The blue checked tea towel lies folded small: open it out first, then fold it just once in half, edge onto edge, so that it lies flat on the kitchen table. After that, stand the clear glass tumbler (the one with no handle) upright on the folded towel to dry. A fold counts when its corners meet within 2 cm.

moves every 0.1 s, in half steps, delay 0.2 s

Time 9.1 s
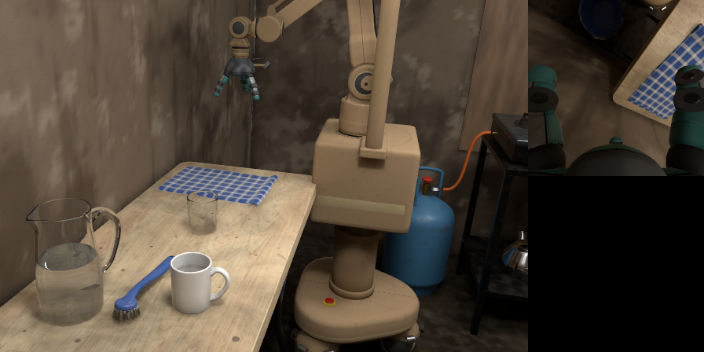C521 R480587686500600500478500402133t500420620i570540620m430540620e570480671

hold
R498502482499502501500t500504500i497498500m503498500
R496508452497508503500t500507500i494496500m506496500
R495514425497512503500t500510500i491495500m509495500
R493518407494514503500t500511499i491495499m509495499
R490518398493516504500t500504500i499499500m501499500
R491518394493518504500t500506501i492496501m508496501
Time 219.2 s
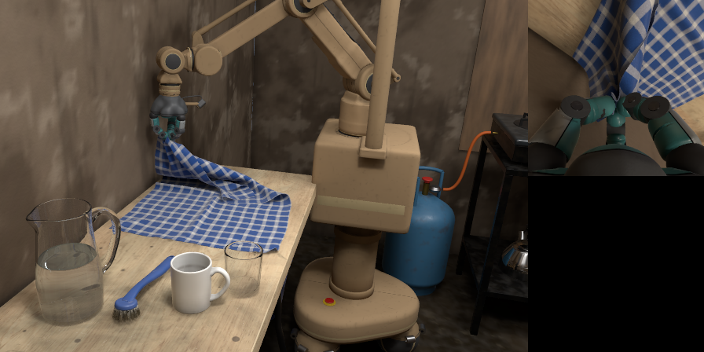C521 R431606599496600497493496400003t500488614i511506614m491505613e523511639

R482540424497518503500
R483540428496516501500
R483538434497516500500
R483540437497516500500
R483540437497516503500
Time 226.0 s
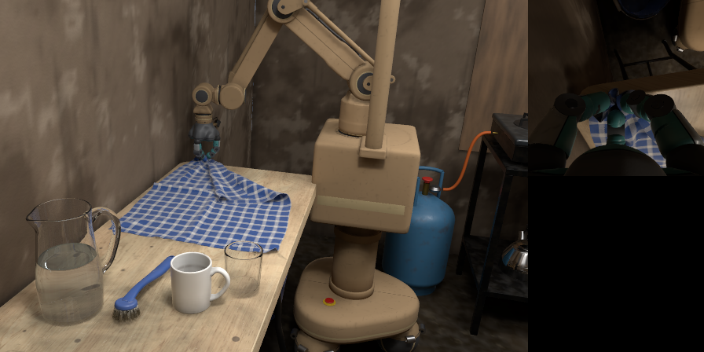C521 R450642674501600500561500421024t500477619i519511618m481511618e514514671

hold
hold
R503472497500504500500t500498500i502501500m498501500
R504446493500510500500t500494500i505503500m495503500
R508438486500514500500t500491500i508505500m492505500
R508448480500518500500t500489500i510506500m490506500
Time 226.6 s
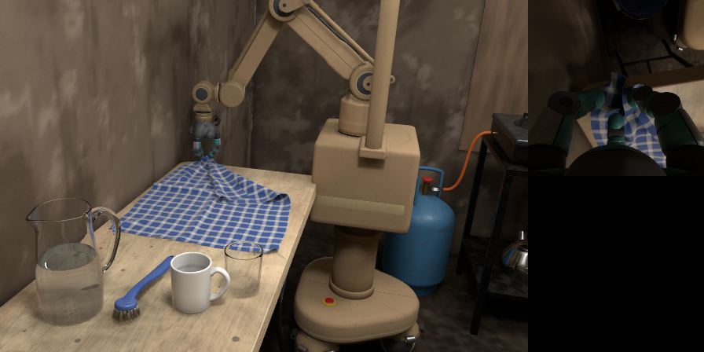C521 R450638674501600500559500419032t500474619i523513620m478513619e516512671

R510462476500526500500t500488500i511506500m489506500
R511472472500532500500i509505500m491505500
R512480467500534500500
R514484463500536500500
R514484463499536501500
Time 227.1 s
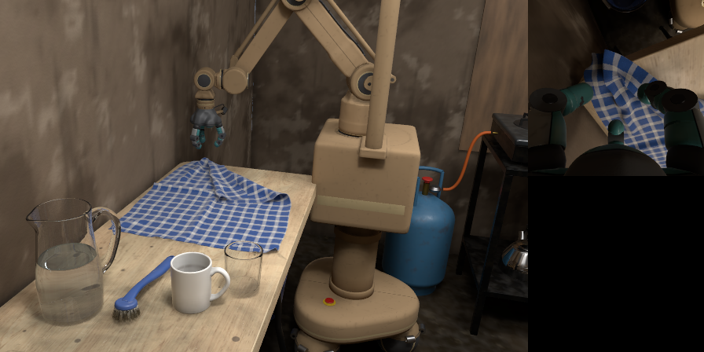C521 R453627667501600501540500408060t500459620i535520620m466520619e524504668

R512484462499536501500
R514486463500536500500
R515488462500536500500
R518490462500536500500
R518492462499534499500
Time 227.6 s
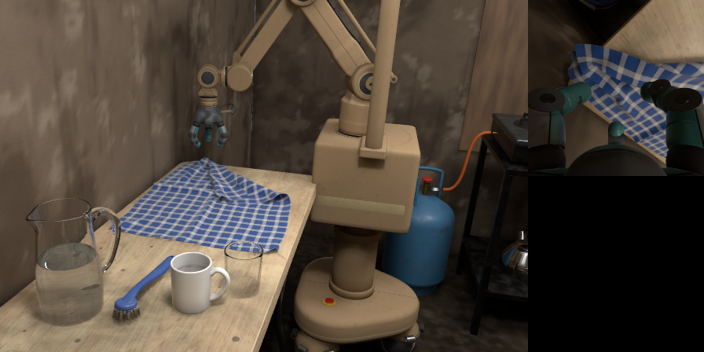C521 R456624658500600500508500400064t500458620i537521620m463521619e528500664

R518494462499534499500
R518496462500536500500
R519496463500536500500
R519498463500536500500
R521500461500536500500
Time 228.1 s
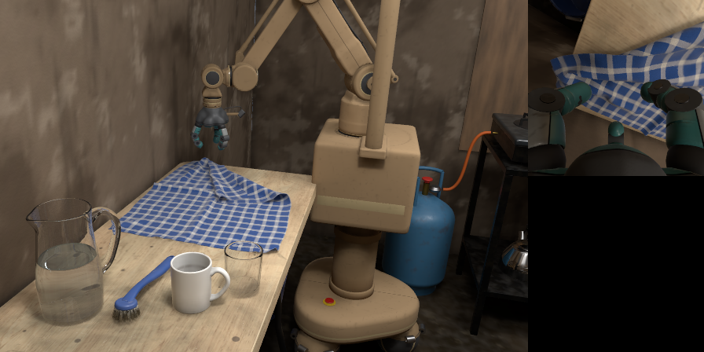C521 R461622646501600500472500404064t500458620i537521620m463521619e531498659

R519500460500534500500
R519498460497534500500
R519500463497536500500
R519500463500536500500
R521500461500536500500
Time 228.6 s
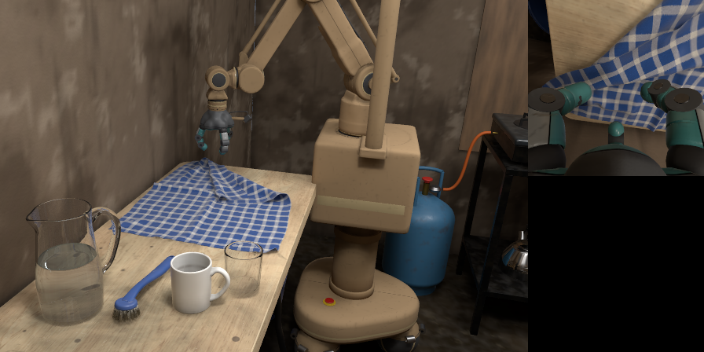C521 R466622636500600500443500418064t500458620i537521620m463521619e534497654

R521498461500536500500
R519498463499536499500
R521500461499534499500
R521502461500534500500
R521502464500534500500
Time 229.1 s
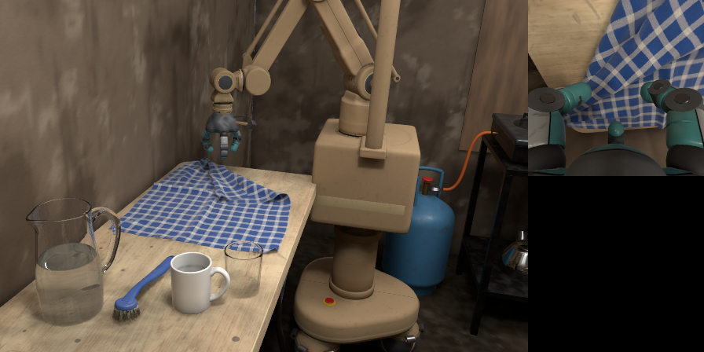C521 R471622626501600500419500441064t500458619i537521620m463521619e536496650

R519502469500532500500
R518502470500530500500
R519504469500530500500
R519504469497530500500
R519504471497530500500
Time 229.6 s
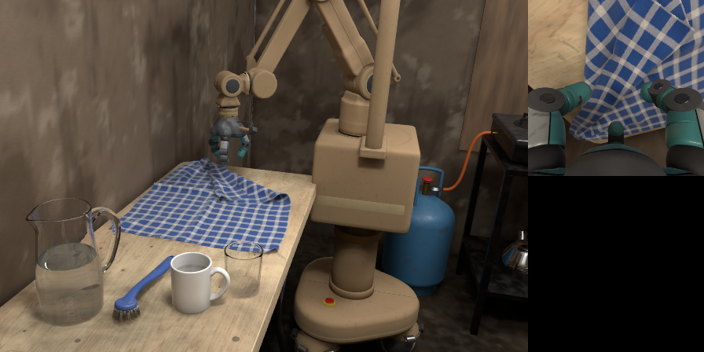C521 R476623617500600500406500467064t500458619i537521620m463521619e537496646

R519504471500530500500
R521506470500528500500
R521506470500528500500
R519504471500530500500
R518504470500530500500
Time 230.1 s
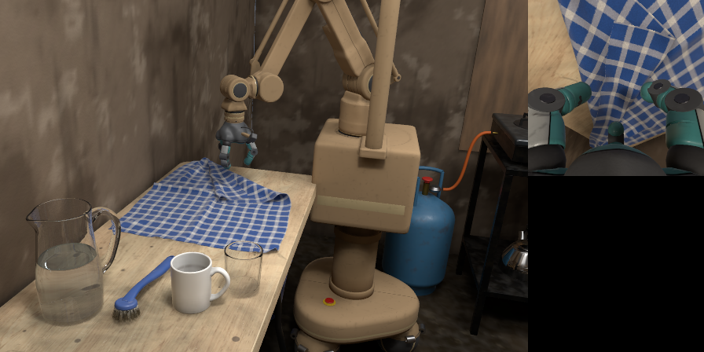C521 R481625609500600500400500493064t500458619i537521620m463521619e539497642

R518506470499530499500
R519506471499530499500
R519506471500528500500
R521504470500528500500
R519504471500528500500
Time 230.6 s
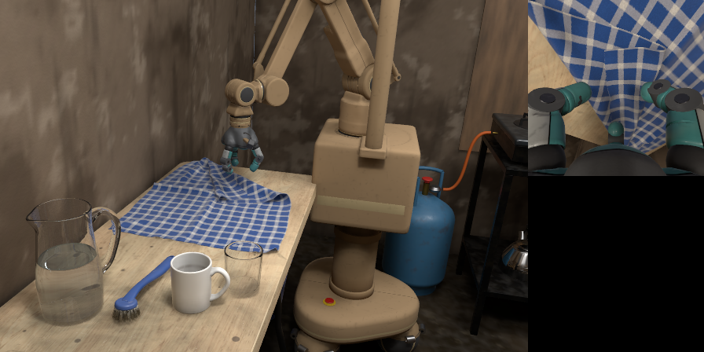C521 R486626603500600499402500518064t500458620i537521620m463521619e540497639

R517504477500524500500
R512502481500518500500
R507500490500510500500
hold
hold
